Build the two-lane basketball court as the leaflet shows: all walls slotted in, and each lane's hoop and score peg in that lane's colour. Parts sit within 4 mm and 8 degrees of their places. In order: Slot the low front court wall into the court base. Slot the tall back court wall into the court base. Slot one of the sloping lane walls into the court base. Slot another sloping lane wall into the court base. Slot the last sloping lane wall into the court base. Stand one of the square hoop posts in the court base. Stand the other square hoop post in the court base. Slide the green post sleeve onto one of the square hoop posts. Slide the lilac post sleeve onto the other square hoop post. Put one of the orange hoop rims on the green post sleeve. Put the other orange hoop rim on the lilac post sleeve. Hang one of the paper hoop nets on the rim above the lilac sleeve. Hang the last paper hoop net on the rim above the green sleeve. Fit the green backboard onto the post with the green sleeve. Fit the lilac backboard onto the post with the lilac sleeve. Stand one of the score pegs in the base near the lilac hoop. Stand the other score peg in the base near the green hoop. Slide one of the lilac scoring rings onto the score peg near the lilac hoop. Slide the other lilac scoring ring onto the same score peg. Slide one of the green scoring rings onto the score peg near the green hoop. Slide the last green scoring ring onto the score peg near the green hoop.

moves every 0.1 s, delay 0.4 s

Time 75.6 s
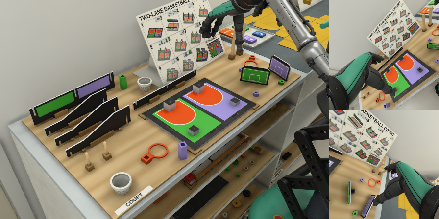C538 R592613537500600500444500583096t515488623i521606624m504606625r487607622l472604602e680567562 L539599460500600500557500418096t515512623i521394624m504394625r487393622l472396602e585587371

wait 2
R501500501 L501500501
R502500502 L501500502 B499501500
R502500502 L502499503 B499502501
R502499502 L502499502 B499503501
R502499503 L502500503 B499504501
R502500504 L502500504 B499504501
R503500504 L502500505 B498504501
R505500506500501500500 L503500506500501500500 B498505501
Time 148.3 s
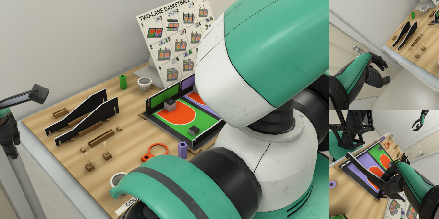C538 R552641503487599508440498420001t515539625i520556625m505553625r490540566l478539560e608600449 L416615368500600500541500409024t515473624i524433625m506434625r490460566l478460559e435595266

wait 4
R500500500
R500501500
hold
R501502500
R500502500
R500502500
R500502499
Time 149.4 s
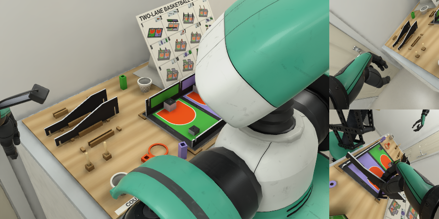C538 R552641503487599508440498420001t515539625i520556625m505553625r490540566l478539560e608600449 L416615368500600500541500409024t515473624i524433625m506434625r490460566l478460559e435595266

R501503499
R501503500
R500504500
R500506500
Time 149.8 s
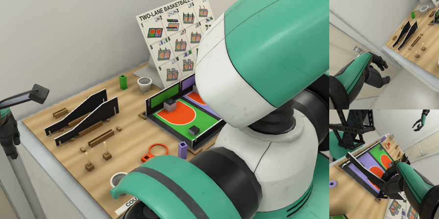C538 R552642503487599508440498420001t515539625i520556625m505553625r490540566l478539560e608600449 L416615368500600500541500409024t515473624i524433625m506434625r490460566l478460559e435595266

R500506500
R500506500
R500506500
R500506500
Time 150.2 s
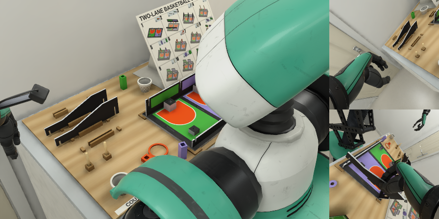C538 R552644503487599508440498420001t515539625i520556625m505553625r490540566l478539560e608601449 L416615368500600500541500409024t515473624i524433625m506434625r490460566l478460559e435595266

R500506500
R500506500
R500505500
R500503500
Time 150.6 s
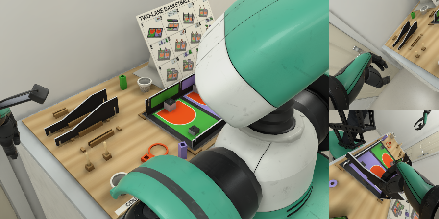C538 R552647503487599508440498420001t515539625i520556625m505553625r490540566l478539560e608601449 L416615368500600500541500409024t515473624i524433625m506434625r490460566l478460559e435595266

hold
hold
R501500499
hold
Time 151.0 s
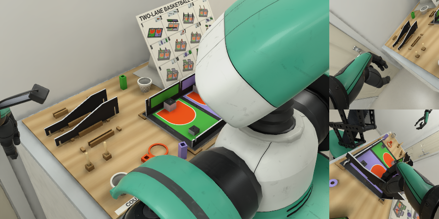C538 R552649503487599508440498420001t515539625i520556625m505553625r490540566l478539560e608602449 L416615368500600500541500409024t515473624i524433625m506434625r490460566l478460559e435595266

R500500500
hold
hold
hold
hold
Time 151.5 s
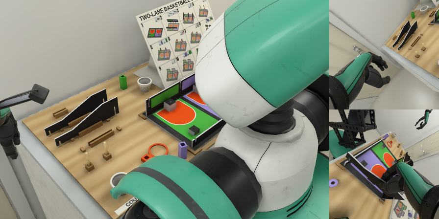C538 R553649502487599508440498420001t515539625i520556625m505553625r490540566l478539560e608602449 L416615368500600500541500409024t515473624i524433625m506434625r490460566l478460559e435595266

hold
R499500500
hold
R500501500
R500502500
R500502500
R500502500
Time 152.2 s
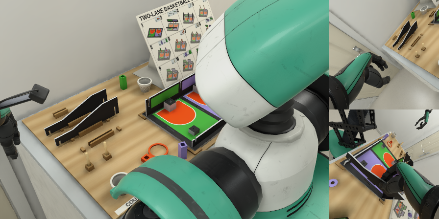C538 R552649503487599508440498420001t515539625i520556625m505553625r490540566l478539560e608602449 L416615368500600500541500409024t515473624i524433625m506434625r490460566l478460559e435595266

R500502500
R500502499
R500502499
R501502500
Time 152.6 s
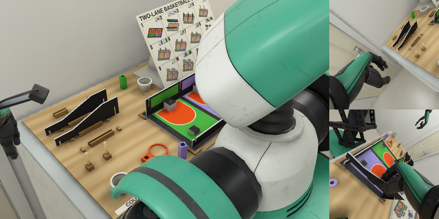C538 R552650503487599508440498420001t515539625i520556625m505553625r490540566l478539560e608602449 L416615368500600500541500409024t515473624i524433625m506434625r490460566l478460559e435595266

R500503500500499499500
R500503500
R500504500500500500500
R500505501
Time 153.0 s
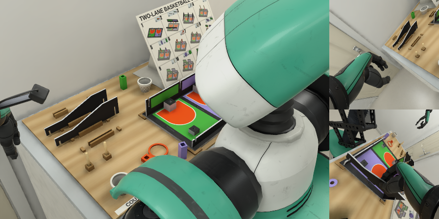C538 R552651502487599508440498420001t515539625i520556625m505553625r490540566l478539560e608602449 L416615368500600500541500409024t515473624i524433625m506434625r490460566l478460559e435595266

R499505501
R499505501
R499505502
R498505502
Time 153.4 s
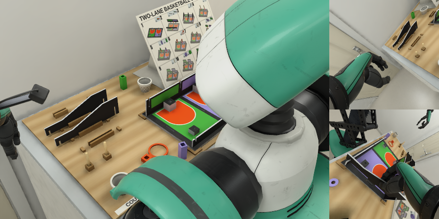C538 R553652502487599508440499420000t516539624i520556625m505553625r490540566l478539560e608603449 L416615368500600500541500409024t515473624i524433625m506434625r490460566l478460559e435595266

hold
Rt497500500i501494499m499502500
Rt496499500m498504501
Rt497497500i501494499m497506501
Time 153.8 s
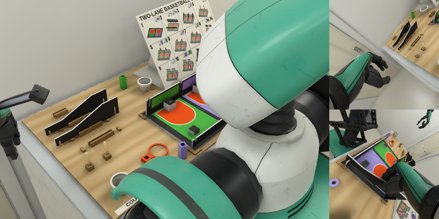C538 R553653502487599508440499420000t516539624i520556625m505553625r490540566l478539560e608603449 L416615368500600500541500409024t515473624i524433625m506434625r490460566l478460559e435595266

Ri501494499m499501501
Rt499500500m501499500
Rt500503500i500497500m502497500
hold
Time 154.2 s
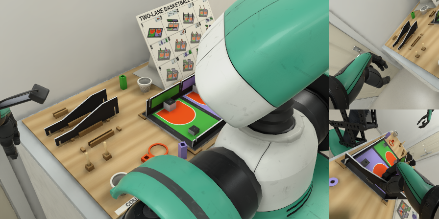C538 R552654502487599508440499420002t513538625i521553625m503556625r490540566l478539560e608603449 L416615368500600500541500409024t515473624i524433625m506434625r490460566l478460559e435595266

hold
hold
R500499500499500499500
R500498501499500498500
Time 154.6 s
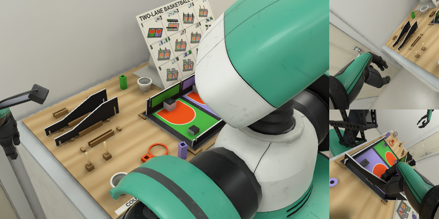C538 R552654502487599508440499420001t513537625i522552626m504555626r490540566l478539560e608603449 L416615368500600500541500409024t515473624i524433625m506434625r490460566l478460559e435595266

R499498501499500498500
R499497501498500498500
R499497501
R499497501499500499500
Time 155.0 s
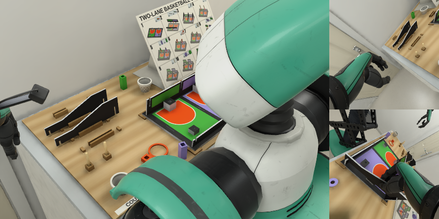C538 R552654503489599507440499420001t513537625i522553626m504554626r490540566l478539560e607603449 L416615368500600500541500409024t515473624i524433625m506434625r490460566l478460559e435595266

R499497501499500498500t501504498i498507501
R498497501498500498500t502506497
R498497500498499498500t502507497
R499497500498499498500t502505498i499501500m500499499
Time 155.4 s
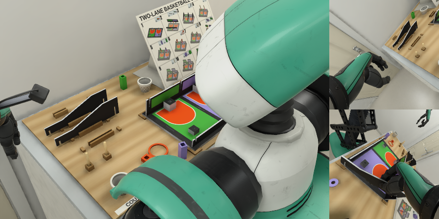C538 R552653503491599505440498420001t513537625i522552626m504554626r490540566l478539560e605604450 L416615368500600500541500409024t515473624i524433625m506434625r490460566l478460559e435595266

R500497501499500498500i500497499m500498498
R499498501499500499500t501500501i501496499m500497497
R499498500499500499500
R500499500
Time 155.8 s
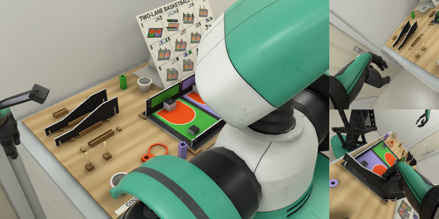C538 R551651503494600502441498420001t514542623i520559627m504556626r490540566l478539560e602604451 L416615368500600500541500409024t515473624i524433625m506434625r490460566l478460559e435595266

Rt500499501i500496499m500500502
Rt499499500i500495498
hold
hold
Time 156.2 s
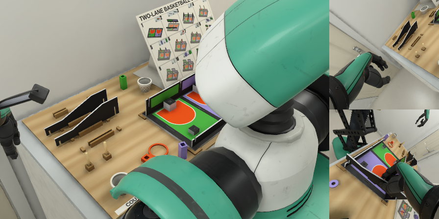C538 R551651503495600501440498420001t515540624i521557626m504554624r490540566l478539560e600604452 L416615368500600500541500409024t515473624i524433625m506434625r490460566l478460559e435595266

Rt500503499
Rt500505498i499498499m500500499
R500499500500501499500
R499499500501502498500
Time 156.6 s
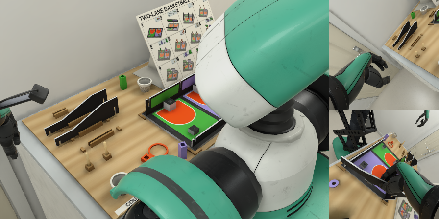C538 R551651503495600501440498420002t514537625i521553625m504554626r490540566l478539560e600604452 L416615368500600500541500409024t515473624i524433625m506434625r490460566l478460559e435595266

R499498500501502497500
R499498500501502497500
R498499501501502497500
R499499501
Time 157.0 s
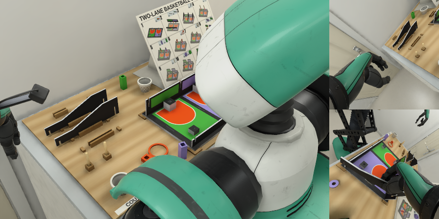C538 R551651504497600501439499421001t514539624i520554625m504555625r490540566l478539560e600604452 L416615368500600500541500409024t515473624i524433625m506434625r490460566l478460559e435595266

R499499500501501498500
hold
hold
hold
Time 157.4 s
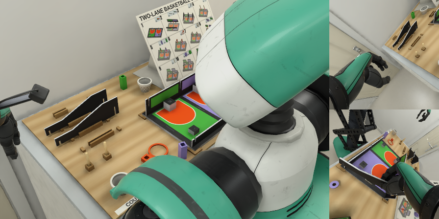C538 R551650504501600503437503422001t514539624i520554625m504555625r490540566l478539560e600603452 L416615368500600500541500409024t515473624i524433625m506434625r490460566l478460559e435595266

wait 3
R500500500499503501500
R501500500498506502500
R502500501497508503500
R501500501497508503500
